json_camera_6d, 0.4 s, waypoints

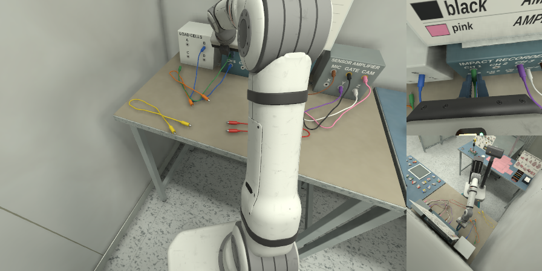R 110 -329 774, 25 8 97, 92 30 -26, 11. Base. Head -10 49. Camera 475, 0 -65 -76
{"arm": {"position": [0.110, -0.329, 0.774], "rotation": [0.309, -0.951, 0.000, 0.919, 0.299, -0.258], "gripper": 0.011}, "base": [0.000, 0.000, 0.000], "head": [-0.175, 0.859]}

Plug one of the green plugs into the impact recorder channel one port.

{"arm": {"position": [0.115, -0.335, 0.781], "rotation": [0.306, -0.952, -0.015, 0.918, 0.299, -0.260], "gripper": 0.000}, "base": [0.000, 0.000, 0.000], "head": [-0.175, 0.859]}
